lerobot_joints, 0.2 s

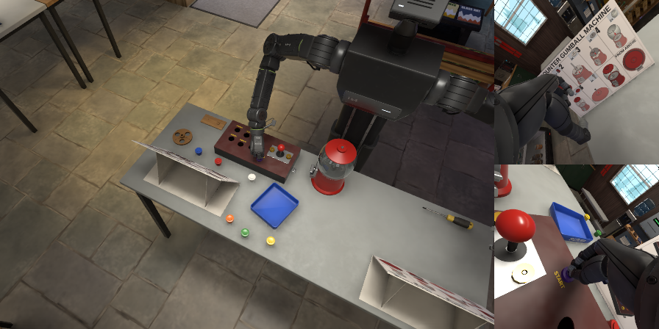R joints -51 47 4 105 78 -20 -51, 232 -353 884, 3 1 -100, 87 50 4, 0, tips 13 37 103, 19 43 105, 5 40 104, -8 34 49, -18 33 44. L joints -52 45 50 110 74 -55 -19, 293 532 1071, 0 -1 -100, -100 0 0, 33, tips 13 -8 92, 13 -70 93, 5 -37 62, -8 -34 55, -18 -33 50. Torso joints 941. Base. Camera 982 -34 2090, -48 -25 -84, -46 89 0
{"right_j1.pos": -50.5, "right_j2.pos": 47.0, "right_j3.pos": 4.4, "right_j4.pos": 105.4, "right_j5.pos": 77.8, "right_j6.pos": -20.1, "right_j7.pos": -51.2, "right_grip.pos": 0, "right_thumb_x.pos": 12.7, "right_thumb_y.pos": 37.3, "right_thumb_z.pos": 103.5, "right_index_x.pos": 19.3, "right_index_y.pos": 42.6, "right_index_z.pos": 104.8, "right_middle_x.pos": 4.9, "right_middle_y.pos": 40.4, "right_middle_z.pos": 104.4, "right_ring_x.pos": -7.8, "right_ring_y.pos": 33.6, "right_ring_z.pos": 49.2, "right_little_x.pos": -17.6, "right_little_y.pos": 33.3, "right_little_z.pos": 44.4, "left_j1.pos": -51.7, "left_j2.pos": 45.0, "left_j3.pos": 50.4, "left_j4.pos": 110.3, "left_j5.pos": 73.8, "left_j6.pos": -54.7, "left_j7.pos": -19.3, "left_grip.pos": 41, "left_thumb_x.pos": 12.6, "left_thumb_y.pos": -8.1, "left_thumb_z.pos": 92.0, "left_index_x.pos": 12.5, "left_index_y.pos": -70.4, "left_index_z.pos": 92.6, "left_middle_x.pos": 4.7, "left_middle_y.pos": -37.0, "left_middle_z.pos": 62.1, "left_ring_x.pos": -8.2, "left_ring_y.pos": -33.7, "left_ring_z.pos": 55.3, "left_little_x.pos": -18.1, "left_little_y.pos": -32.9, "left_little_z.pos": 50.3, "t1.pos": 941.0, "forward.pos": 0.0, "left.pos": 0.0, "turn_left.pos": 0.0}

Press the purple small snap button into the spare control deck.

{"right_j1.pos": -50.2, "right_j2.pos": 46.9, "right_j3.pos": 4.0, "right_j4.pos": 105.0, "right_j5.pos": 78.1, "right_j6.pos": -20.0, "right_j7.pos": -51.5, "right_grip.pos": 0, "right_thumb_x.pos": 14.0, "right_thumb_y.pos": 49.5, "right_thumb_z.pos": 98.3, "right_index_x.pos": 17.8, "right_index_y.pos": 36.4, "right_index_z.pos": 102.2, "right_middle_x.pos": 4.4, "right_middle_y.pos": 34.9, "right_middle_z.pos": 101.2, "right_ring_x.pos": -8.4, "right_ring_y.pos": 34.7, "right_ring_z.pos": 47.9, "right_little_x.pos": -17.6, "right_little_y.pos": 33.9, "right_little_z.pos": 43.4, "left_j1.pos": -51.7, "left_j2.pos": 45.1, "left_j3.pos": 50.5, "left_j4.pos": 110.4, "left_j5.pos": 73.7, "left_j6.pos": -54.8, "left_j7.pos": -19.1, "left_grip.pos": 41, "left_thumb_x.pos": 12.4, "left_thumb_y.pos": -8.5, "left_thumb_z.pos": 91.8, "left_index_x.pos": 12.5, "left_index_y.pos": -69.6, "left_index_z.pos": 92.2, "left_middle_x.pos": 4.7, "left_middle_y.pos": -37.0, "left_middle_z.pos": 61.7, "left_ring_x.pos": -8.2, "left_ring_y.pos": -33.8, "left_ring_z.pos": 54.8, "left_little_x.pos": -18.0, "left_little_y.pos": -32.9, "left_little_z.pos": 50.3, "t1.pos": 940.4, "forward.pos": 0.1, "left.pos": 0.1, "turn_left.pos": 0.0}
